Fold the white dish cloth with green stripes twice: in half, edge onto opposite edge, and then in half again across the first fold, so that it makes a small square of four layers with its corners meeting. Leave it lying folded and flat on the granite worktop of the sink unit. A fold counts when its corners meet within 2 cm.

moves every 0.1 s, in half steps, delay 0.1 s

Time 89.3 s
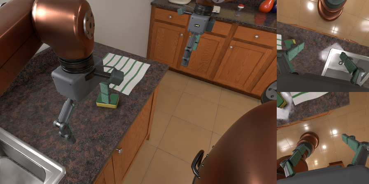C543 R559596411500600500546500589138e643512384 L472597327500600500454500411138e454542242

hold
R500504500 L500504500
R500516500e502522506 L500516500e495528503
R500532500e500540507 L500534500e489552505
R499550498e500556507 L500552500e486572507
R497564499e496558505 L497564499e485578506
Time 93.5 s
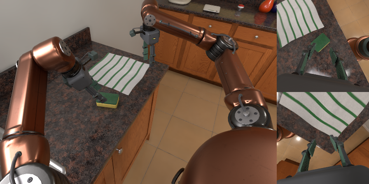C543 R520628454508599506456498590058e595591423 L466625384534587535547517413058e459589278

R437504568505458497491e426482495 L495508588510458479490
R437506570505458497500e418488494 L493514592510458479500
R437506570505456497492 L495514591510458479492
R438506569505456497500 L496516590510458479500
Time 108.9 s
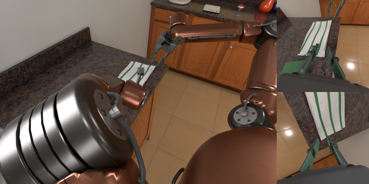C543 R533634461477593529415466540033e631566406 L505633400507560580588534466035e484542279

R472492480485544506505 L474460452496500491511
R471496479485544506500 L472460449496500491500
R469496476486544507505 L474460445496500491510
R469498476486544507500 L472460446495502489500
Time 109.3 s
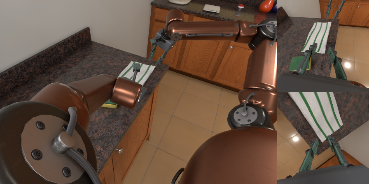C543 R529631458480594527428467562041e627569410 L502625392510561578589529466049e474541268

R466498475486544507505 L472460446495502489510e443518425
R467498477485544506500 L470460446495502489500e447522427
R469498476485544506505 L472460446496500491511e457514427
R469498476485544506500 L472460446496500491500e458520429
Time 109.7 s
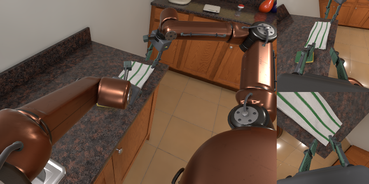C543 R524631454482596524448471580050e622573414 L497618383514563577591523465063e465544255

R469498476486544507505 L472462446496500491511
R469500476486544507500 L472460446495500489500
R469498476486544507505 L472462446495500489511
R469498476485544506500 L474460448496500491500
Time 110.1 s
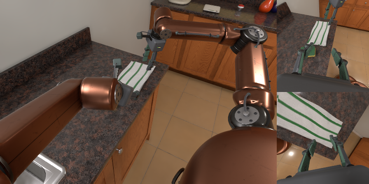C543 R519631450484597520472477593058e616577417 L493612374517564575592517465078e459547244

R467498477485544506506 L471462447496502491511
R467498477487544506500 L472462446496502491500
R469498476487544506506 L472460446496502491511
R469498476486544507500e471508508 L472460446496500491500
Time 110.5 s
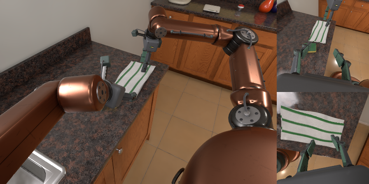C543 R513631447485598515498485599068e610581419 L488605366521565573593511464092e454550233

R470498477486544507505e473506507 L472460446495500489510
R470500477486542507500 L474462448495500489500
R470500477486542507500 L472462449496500491507
R474500479487536506500 L477466455497500492500
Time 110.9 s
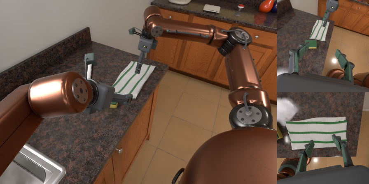C543 R508631443485598511523493597076e605582421 L483599357524565572593505464106e452552223

R479498483491528504500 L482474464
R488498489494516502500 L490484478498500497500
R495498496497508502503
hold
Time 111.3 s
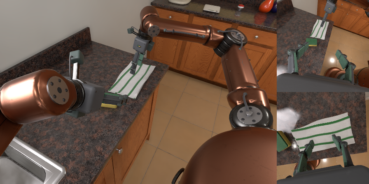C543 R504631440484598508541499591076e602584421 L480594350526565571593501464110e452553216

hold
R502500499500500500500
L500500500
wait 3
R499504516499500498491
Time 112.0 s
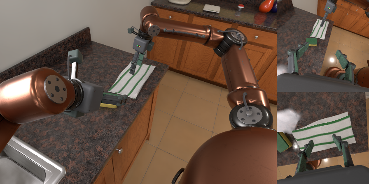C543 R504631440483598507542500591079e602583421 L479594350527566571593501464110e452553216

R497508534498500494478
R495514557496500491500
R496518571496500488472
R496518578495498486500
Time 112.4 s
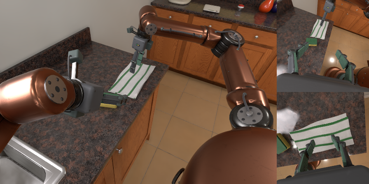C543 R504632444486599506542500591065e599585422 L479594350527566571593501464110e452553216

R495518581495498486475
R496520583495500486500
R495522584495500486481
R496522578495500486500
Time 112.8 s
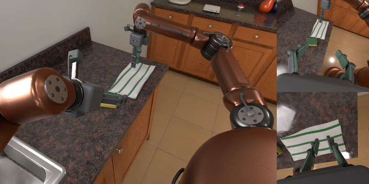C543 R503635458493600502541501591031e588589423 L479594350527566571593501464110e452553216

R497524573496500488490
R498530553499500491500
R498534536
R500538517
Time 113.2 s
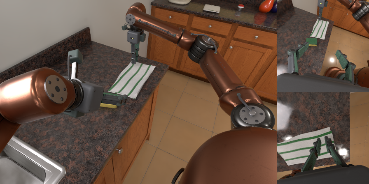C543 R502639470500600498541502591018e575593422 L479594350526566571593501464110e452553216

R500536507
R501526502
hold
hold
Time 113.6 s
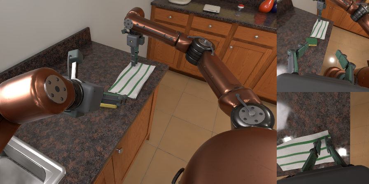C543 R502645472501600499541500591018e574595423 L479594350527566571593501464110e452553216

hold
R499506498500500500492
R498506494500500500491
R497506492e509494499
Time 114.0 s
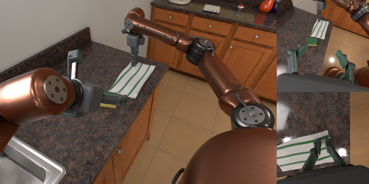C543 R502645472501600500541500591014e574595423 L479594350527565571593501464110e452553216

R498506489501500502495
R498504489
hold
R498502494
